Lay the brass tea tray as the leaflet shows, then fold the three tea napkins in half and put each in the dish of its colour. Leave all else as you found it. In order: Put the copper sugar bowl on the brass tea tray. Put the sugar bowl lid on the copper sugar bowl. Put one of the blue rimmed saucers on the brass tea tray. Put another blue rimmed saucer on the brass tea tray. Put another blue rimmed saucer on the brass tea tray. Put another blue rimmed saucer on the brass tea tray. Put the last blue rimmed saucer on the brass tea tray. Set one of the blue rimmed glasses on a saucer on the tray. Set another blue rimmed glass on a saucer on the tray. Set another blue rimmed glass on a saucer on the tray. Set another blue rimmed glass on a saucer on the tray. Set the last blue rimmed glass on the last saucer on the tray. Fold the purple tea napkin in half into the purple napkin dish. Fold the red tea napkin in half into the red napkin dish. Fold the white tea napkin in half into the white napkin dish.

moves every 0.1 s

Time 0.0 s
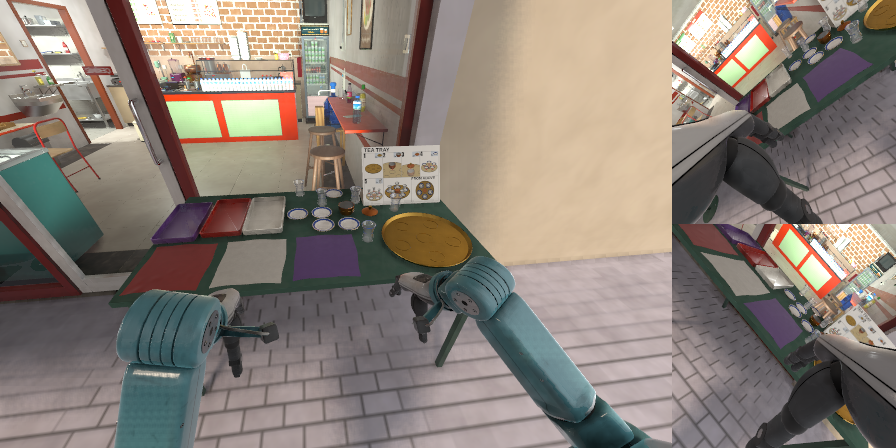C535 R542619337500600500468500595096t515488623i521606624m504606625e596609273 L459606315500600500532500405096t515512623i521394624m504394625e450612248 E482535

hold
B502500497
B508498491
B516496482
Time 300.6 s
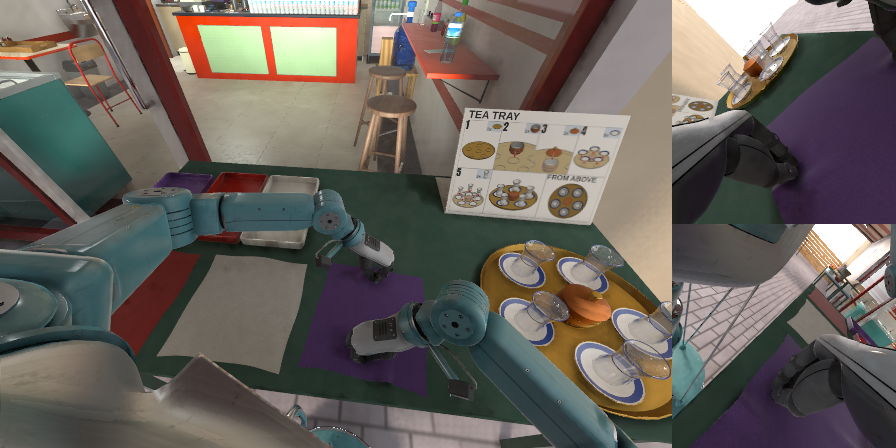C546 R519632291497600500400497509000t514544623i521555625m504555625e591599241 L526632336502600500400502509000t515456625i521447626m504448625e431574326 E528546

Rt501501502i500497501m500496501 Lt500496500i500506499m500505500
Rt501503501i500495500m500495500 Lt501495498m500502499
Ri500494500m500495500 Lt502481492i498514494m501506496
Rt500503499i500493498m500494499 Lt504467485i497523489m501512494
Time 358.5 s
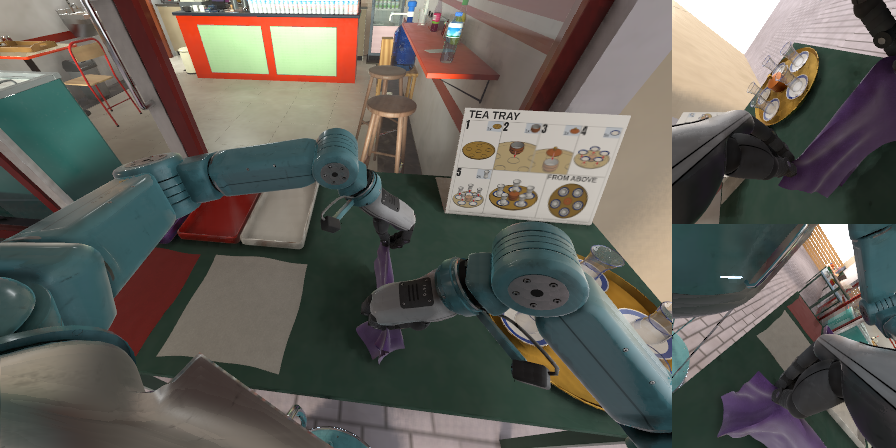C546 R524600294501599515400499509000t514544622i517556624m504554623e596588251 L529599337501599516400500508000t515453624i520439625m504445626e434562332 E528546

R494492510507500499500 L494493510507501499500t504468483
R493494511507500499500 L493495511507500500500
R492495511507500499500 L492495511507500500500
R493496511508500499500 L493495511507500499500
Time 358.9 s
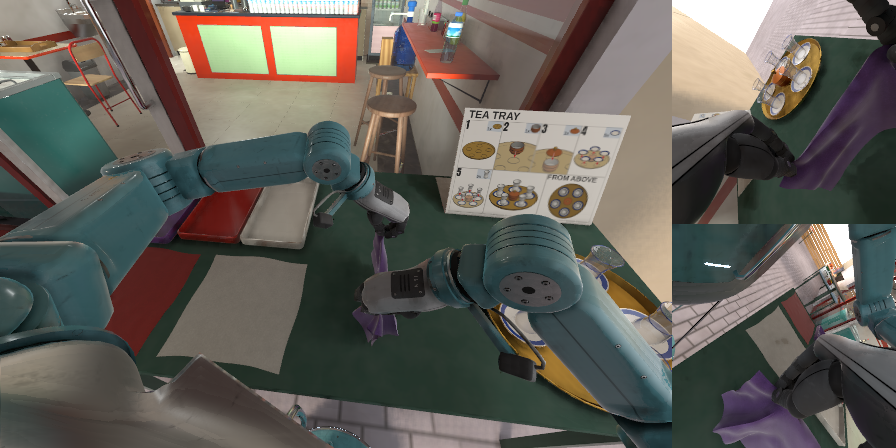C546 R521597299502597525400500509000t514544622i517556624m504554623e594587254 L526597341501597525400499508000t515453624i520439625m504445626e431560331 E528546

R493495510508500500500 L493495512507500499500
R493495510507500500500 L493495512507500499500
R493495511507500499500 L493495511507500499500
R494496510506500499500 L494496509506500500500
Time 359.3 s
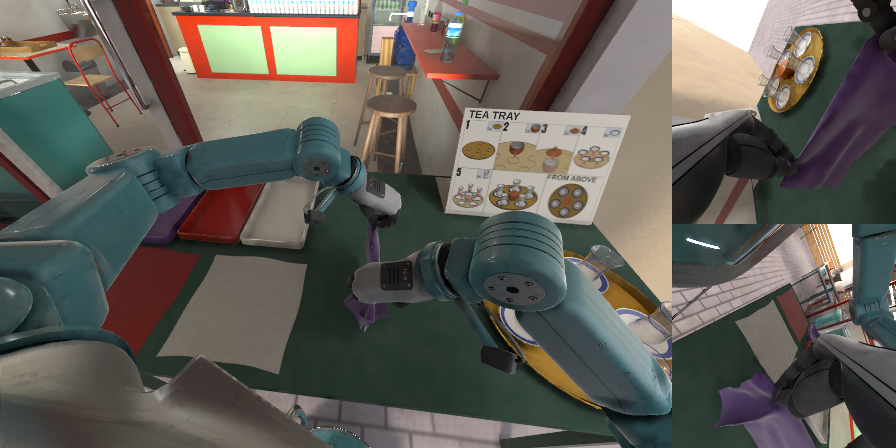C546 R519595304503594535400499509000t514544622i517556624m504554623e592586256 L523594346503594535400500508000t515453624i520439625m504445626e427559330 E528546

R494497508505500500500 L494497508505500500500
R495497507505500500500 L495497508505500500500
R496497506504500500500 L496498506504500499500
R498498504503500500500 L498499504
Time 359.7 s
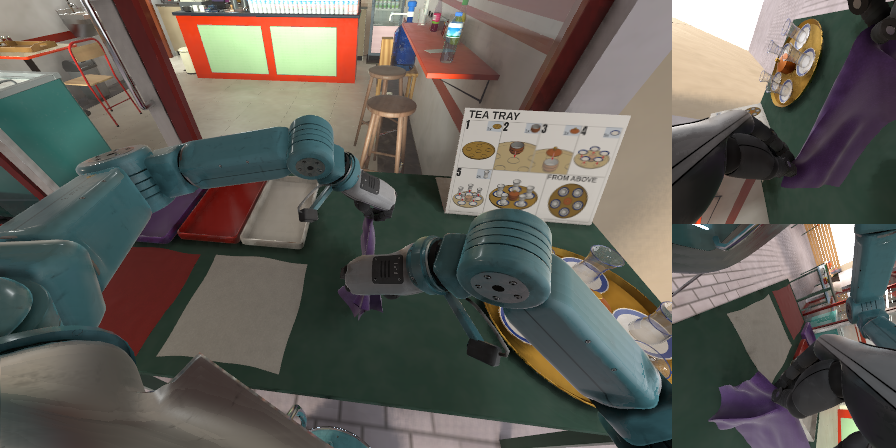C546 R516593307503591541400499509000t514544622i517556624m504554623e591586257 L521593350503591541400500508000t515453624i520439625m504445626e425559330 E528546

R499499501 L499500502501500500500
hold
hold
R500500500
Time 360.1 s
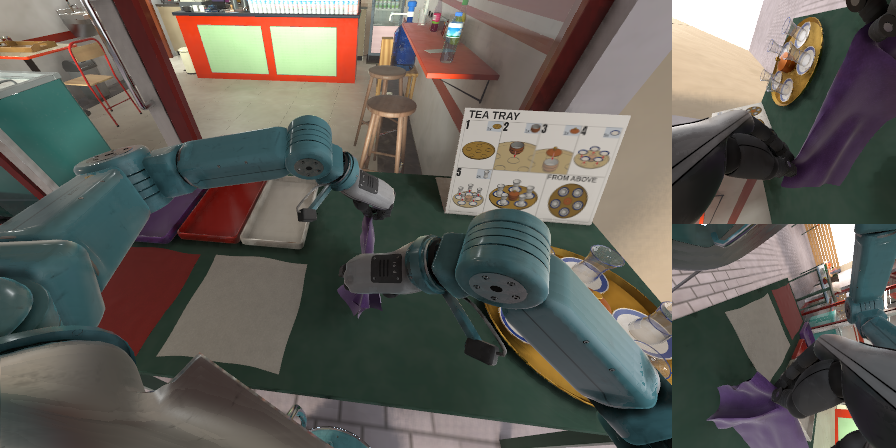C546 R516593307503591542400499509000t514544622i517556624m504554623e591586257 L521593350503591542400500508000t515453624i520439625m504445626e425559330 E528546

hold
hold
hold
hold
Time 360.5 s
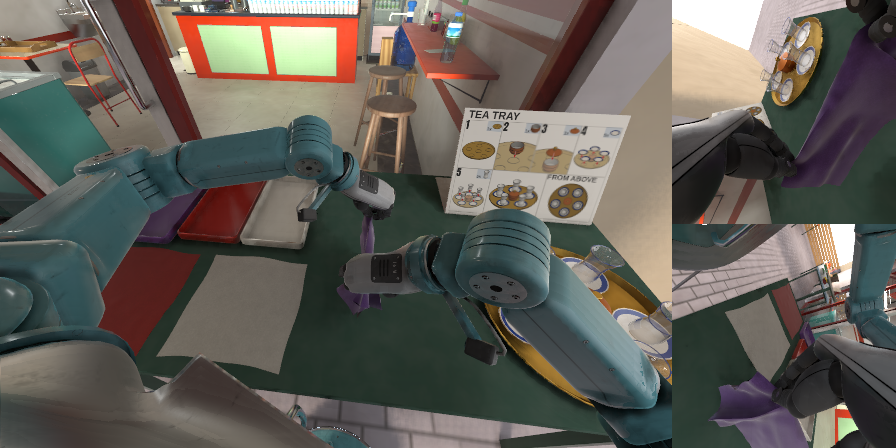C546 R516593307503591542400499509000t514544622i517556624m504554623e591586257 L521593350503591542400500508000t515453624i520439625m504445626e425559330 E528546

hold
hold
hold
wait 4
B500502500
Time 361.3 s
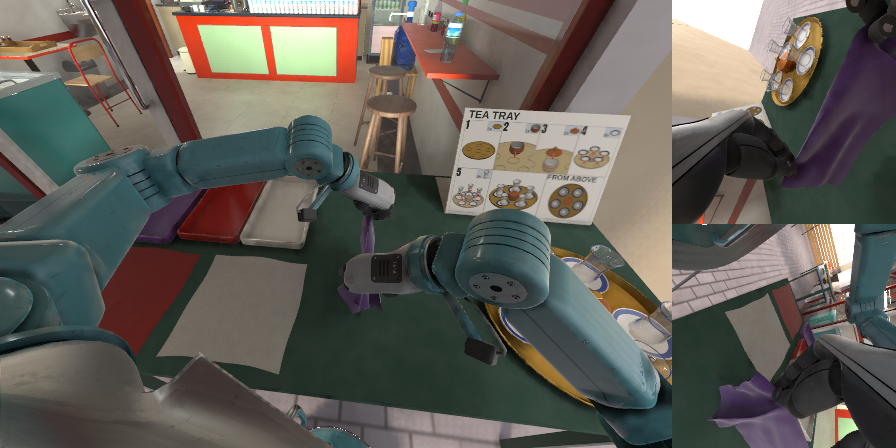C546 R516593307503591542400499509000t514544622i517556624m504554623e591586257 L521593350503591542400499508000t515453624i520439625m504445626e425559330 E528546

B498508501
B495516502
B492524503
B490532504
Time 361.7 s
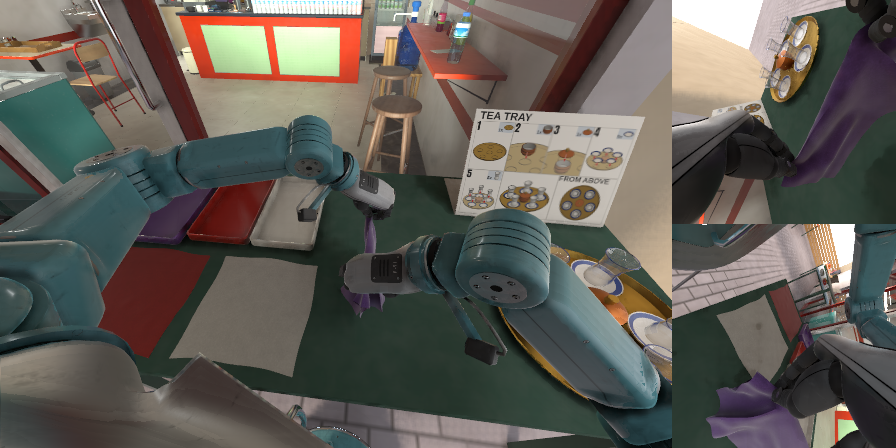C546 R516593307503591542400499509000t514544622i517556624m504554623e593586257 L521593350503591542400499508000t515453624i520439625m504445626e427559330 E528546

B488540505
B486546506
B484552507
B482556508
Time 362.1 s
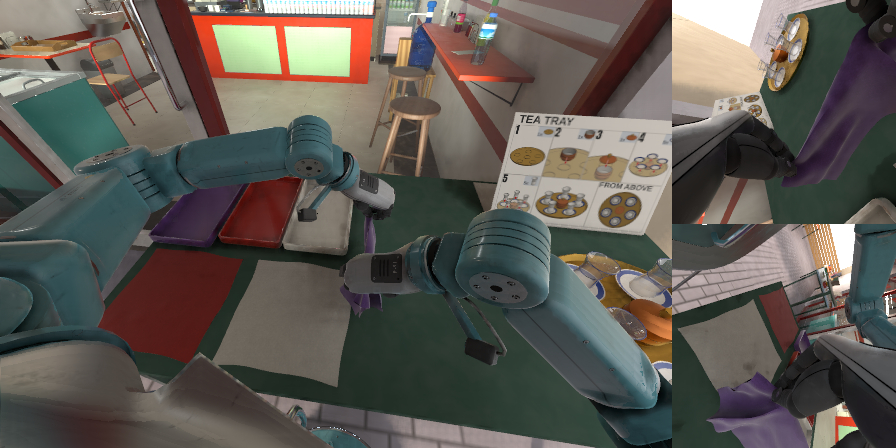C546 R516593307503591542400499509000t514544622i517556624m504554623e594586256 L521593350503591542400499508000t515453624i520439625m504445626e428558329 E528546

B481560508
B480563508
B480566509
B479567509
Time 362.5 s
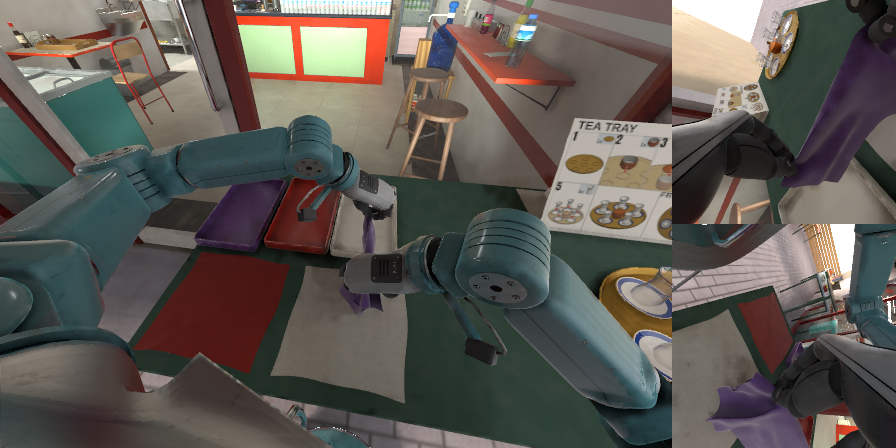C546 R516593307503591542400499509000t514544622i517556624m504554623e595586256 L521593350503591542400499508000t515453624i520439625m504445626e429559329 E528546

B479567509
B479566509
B480564508
B481561508
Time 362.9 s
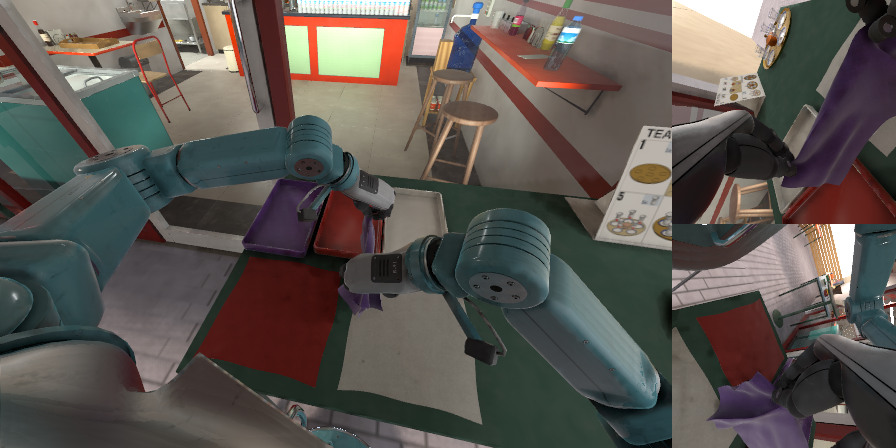C546 R516593307503591542400499509000t514544622i517556624m504554623e595586256 L521593350503591542400500508000t515453624i520439625m504445626e429559329 E528546

B482557508
B484553507
B486547506
B487541505
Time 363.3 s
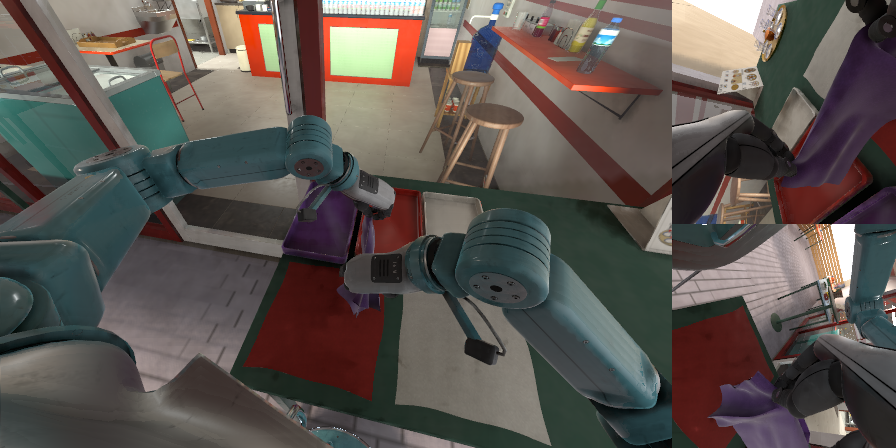C546 R516593307503591542400499509000t514544622i517556624m504554623e594586256 L521593350503591542400500508000t515453624i520439625m504445626e428558329 E528546

B489534504
B492527504
B495519503
B497511501
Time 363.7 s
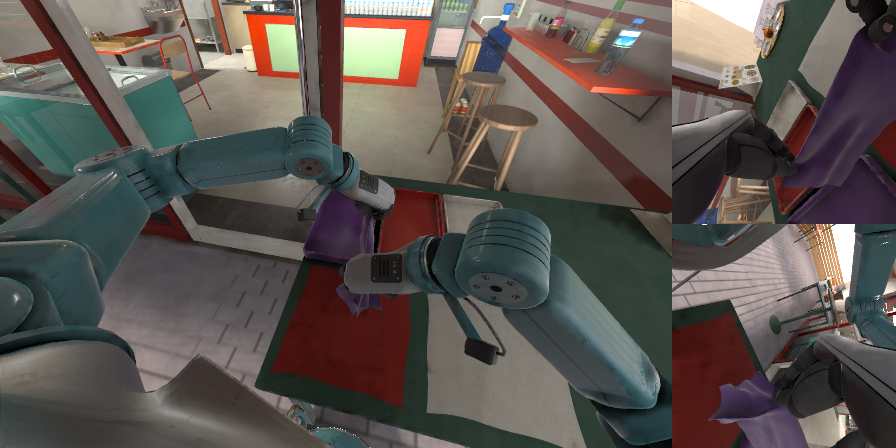C546 R516593307503591542400499509000t514544622i517556624m504554623e592586257 L521593350503591542400500508000t515453624i520439625m504445626e426558329 E528546

hold
hold
hold
hold
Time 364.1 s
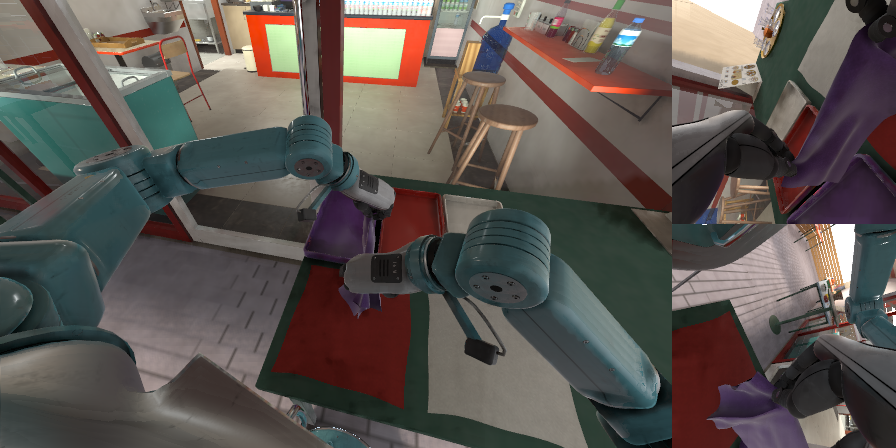C546 R516593307503591542400499509000t514544622i517556624m504554623e591586257 L521593350503591542400499508000t515453624i520439625m504445626e425559330 E528546

hold
hold
hold
hold
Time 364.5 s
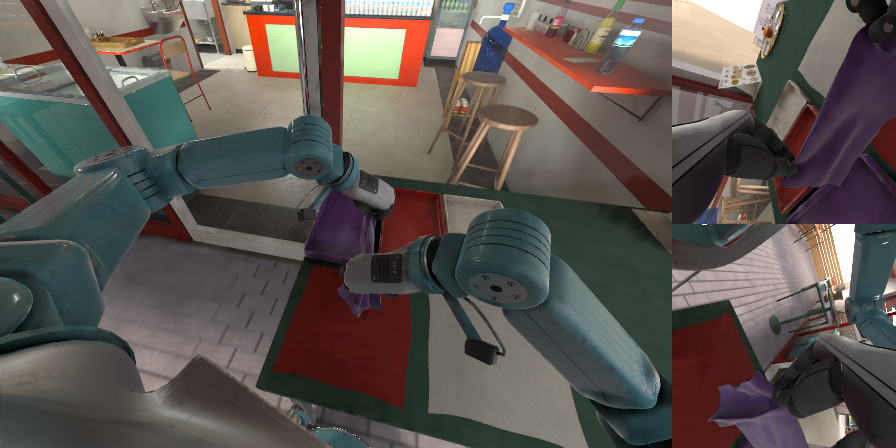C546 R516593307503591542400499509000t514544622i517556624m504554623e591586257 L521593350503591542400500508000t515453624i520439625m504445626e425559330 E528546

hold
hold
hold
hold
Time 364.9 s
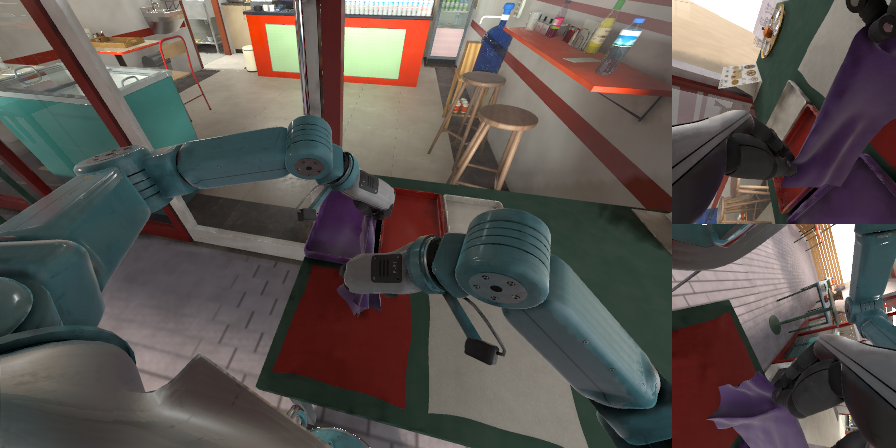C546 R516593307503591542400499509000t514544622i517556624m504554623e591586257 L521593350503591542400500508000t515453624i520439625m504445626e425559330 E528546

hold
hold
hold
hold
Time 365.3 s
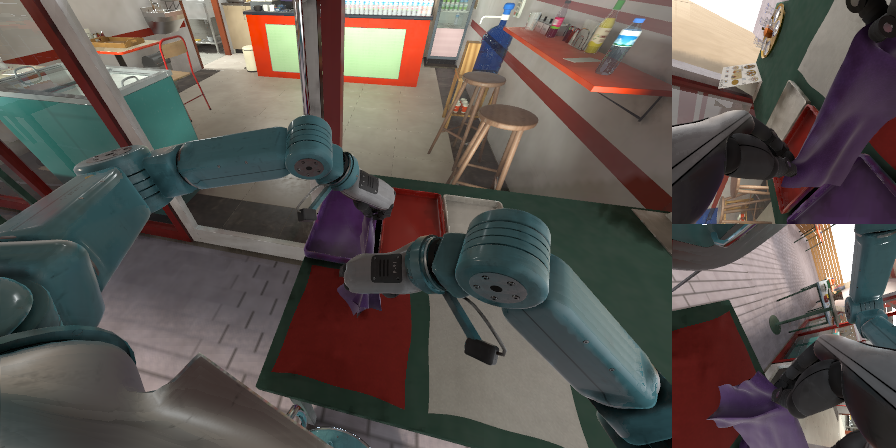C546 R516593307503591542400499509000t514544622i517556624m504554623e591586257 L521593350503591542400500508000t515453624i520439625m504445626e425559330 E528546

hold
hold
hold
hold
hold
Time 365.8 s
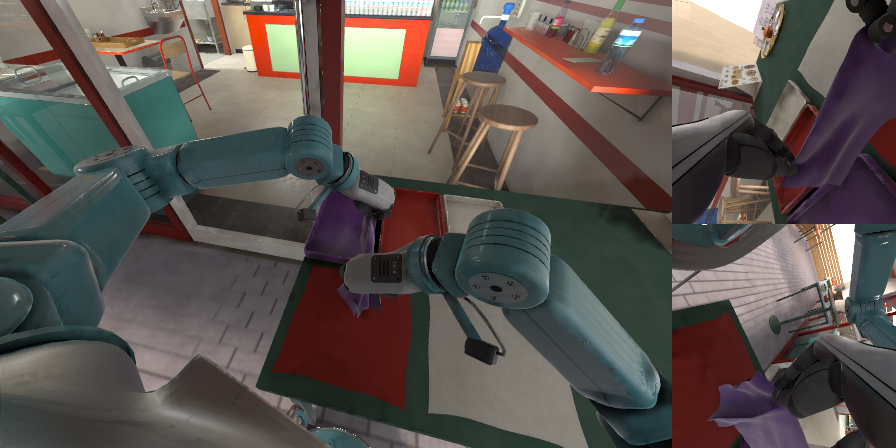C546 R516593307503591542400499509000t514544622i517556624m504554623e591586257 L521593350503591542400500508000t515453624i520439625m504445626e425559330 E528546

R498499504499501501500 L499499504
R496498508499502502500 L497499507501500500500
R494497511499504502500 L495498511502501500500
R493497513498505503500 L495498513503501499500
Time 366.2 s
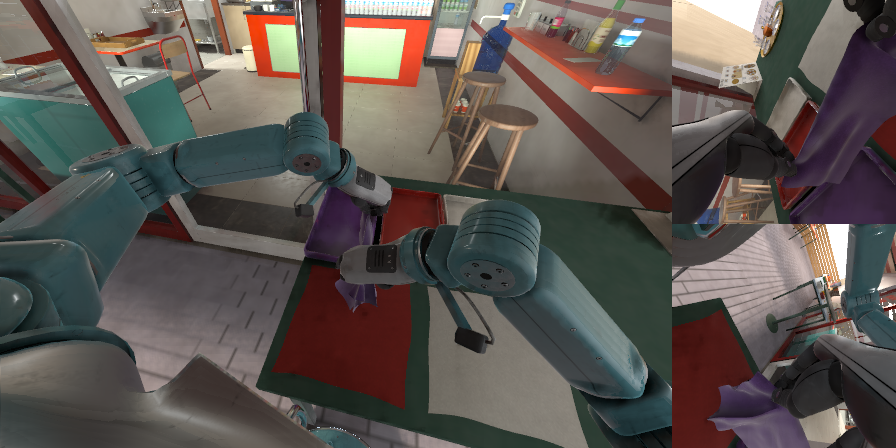C546 R514592311502591541401497513000t514544622i517556624m504554623e589585259 L519592353503590543400499509000t515453624i520439625m504445626e424558329 E528546

R492498516497505504500 L494498516503501499500
R490498519497505504500 L493498518503501500500
R489497521497506505500 L491497521504501500500
R488497523497507505500 L490497522504501499500
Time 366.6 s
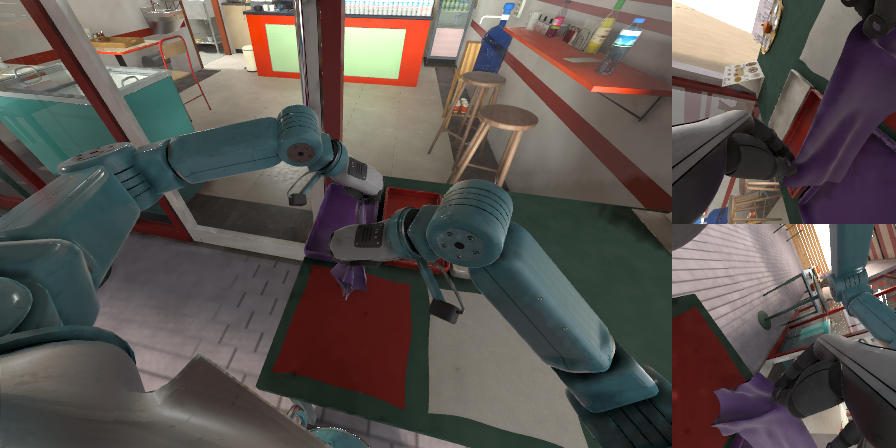C546 R510591319499593536403491521000t515544622i517556624m504554623e584584262 L516591361504588548401499510000t515453624i520439625m504445626e421557329 E528546

R487497525497508506500 L490498524504502499500
R487497527497508506500e487492511 L489498526505502499500
R487498528498508506500i503480491e494485513 L489498527505502499500
R487498528498508506500e498480513 L489499527505501499500
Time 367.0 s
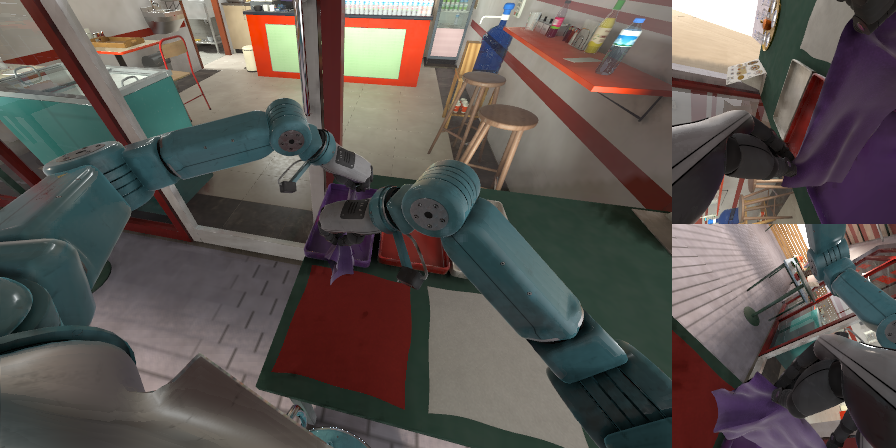C546 R504590330496595532407485532000t515544622i517557625m504554623e579580267 L512590372507585553401500513000t515453624i520439625m504445626e418556327 E528546

R487499528498508507500e499478513 L488500527505501500500
R488499528499508507500e498478512 L488500527505501500500
R488500527499508506500e496479512 L488500527505501499500
R488500527499507506500e494479511 L488501526505502499500
